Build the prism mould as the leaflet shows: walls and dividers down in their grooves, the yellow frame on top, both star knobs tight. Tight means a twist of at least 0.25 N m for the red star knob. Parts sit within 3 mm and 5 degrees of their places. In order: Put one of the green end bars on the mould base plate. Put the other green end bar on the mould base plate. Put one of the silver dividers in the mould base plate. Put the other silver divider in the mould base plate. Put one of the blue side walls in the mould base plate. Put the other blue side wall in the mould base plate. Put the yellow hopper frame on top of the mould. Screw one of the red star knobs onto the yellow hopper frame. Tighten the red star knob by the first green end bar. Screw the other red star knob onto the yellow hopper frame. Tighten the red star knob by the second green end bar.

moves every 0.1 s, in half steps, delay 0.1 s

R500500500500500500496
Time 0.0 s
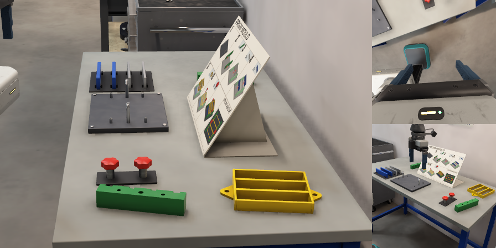C523 R401596573501600500489500401110e352516650

R513514498
R533534498500498500490
R556560496500496500500
R574578492500496500493
R583588491500496500500
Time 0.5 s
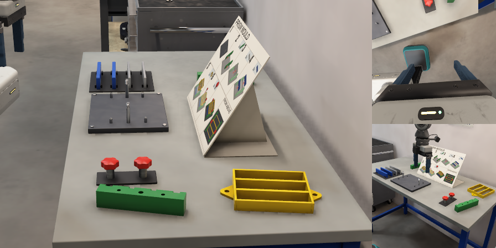C523 R410605572501600500490500400096e356517646

R587590490500494500494
R587590493
R587592493499496498493
R586592491499494498500
R587592490499494498494
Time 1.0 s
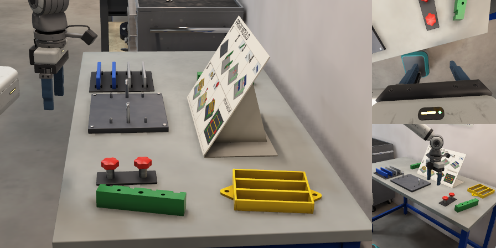C523 R433630570500600500494500400080e374526631

R587590490
R587590490499496498493
R586590491500494497500
R586592491500494497495
R581590492500496500500
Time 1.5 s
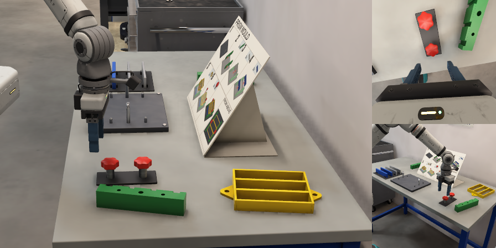C523 R456654568500600500499500400062e394542620

R574586492500496500500
R556576496499496498500
R535562497
R518540497
hold
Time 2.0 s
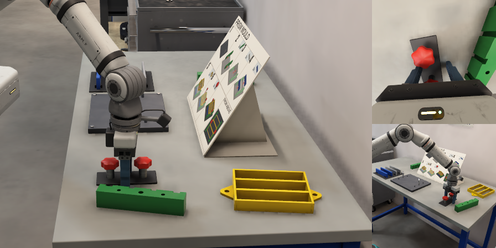C523 R470673567500600500502500400061e409561614

R498506501500500500500
hold
R500500500
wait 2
R500496500
R500482500e500484500
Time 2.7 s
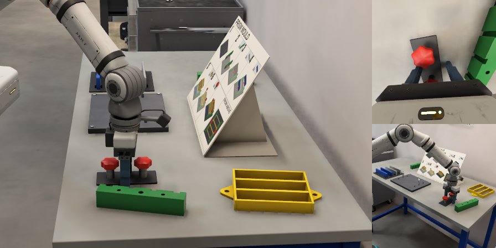C523 R470673567500600500502500400061e409561614

R500464500e500466500
R500450500e500454500
R500446500e498452501
R500450500e498454501
R500456500e500458500
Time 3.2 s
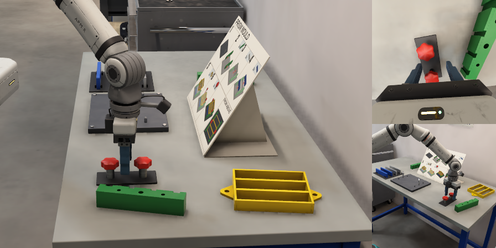C523 R470664567500600500502500400061e409552614

R500460500e500460500
R500468500e503464498
R500484500e505476496
R500496500
hold
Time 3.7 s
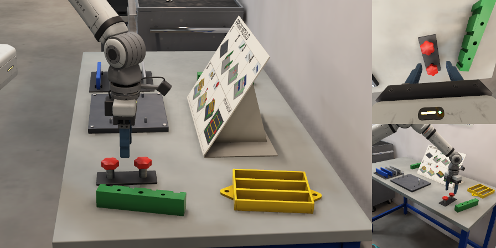C523 R470654567500600500502500400061e409542614

hold
hold
hold
B504500497
B512500490
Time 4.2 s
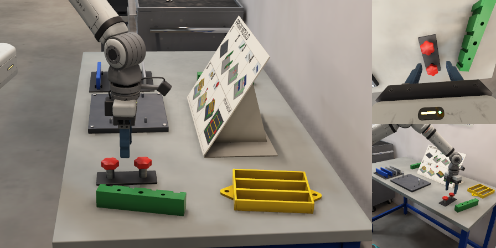C523 R470655567500600500502500400061e409542614

B522500480
R502502499 B530499469
R499502498 B536498461
B540497456
R500500497 B541496457
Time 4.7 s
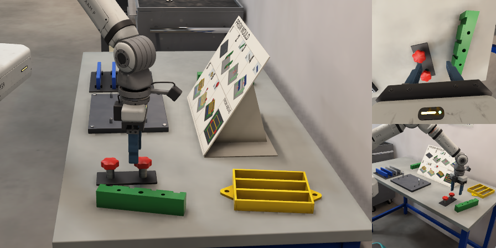C523 R476654558500600500496500400061e418542608

B538496461
B531495469
B522493482
R500498503 B513491500
hold
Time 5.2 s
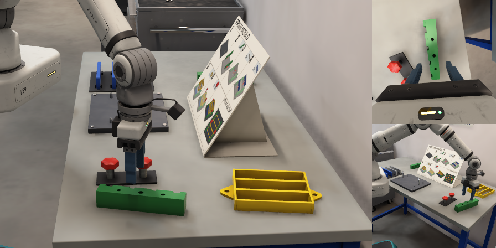C523 R478655537500600500483500402061e427542595

hold
hold
hold
hold
hold
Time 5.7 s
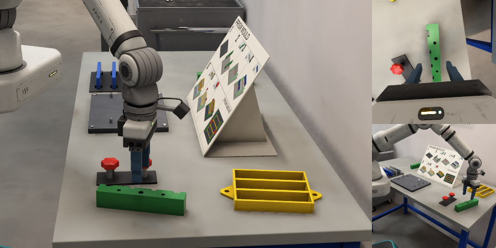C523 R480655539500600500484500401061e429542596

hold
hold
R502524496 B500500500
R504546495500500500491
R501558494
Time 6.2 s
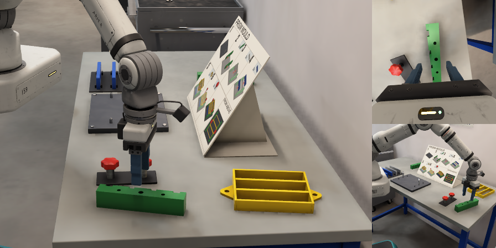C523 R480658539500600500484500401061e429543595

R506556495498500501485
R503552498
R500540500
R497524500
R500508500
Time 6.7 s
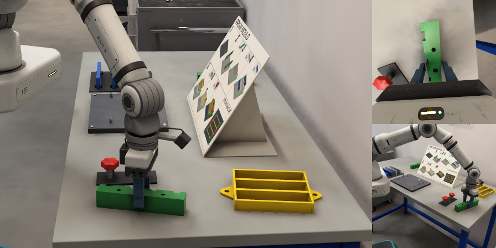C523 R481671538500600500484500401044e432553592

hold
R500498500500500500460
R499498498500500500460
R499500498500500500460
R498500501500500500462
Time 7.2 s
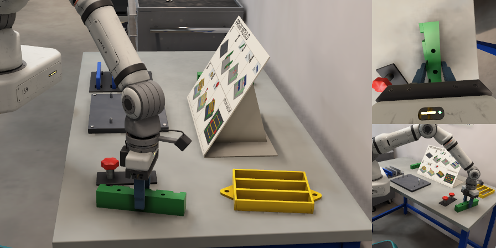C523 R481671538500600500484500401034e433553591

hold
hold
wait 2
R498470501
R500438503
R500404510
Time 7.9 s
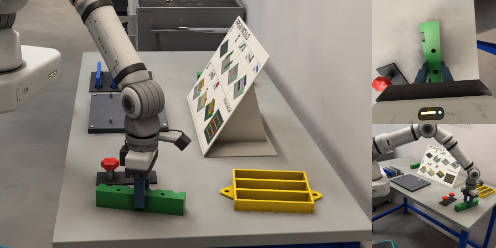C523 R481670538499600500484500401032e432552592

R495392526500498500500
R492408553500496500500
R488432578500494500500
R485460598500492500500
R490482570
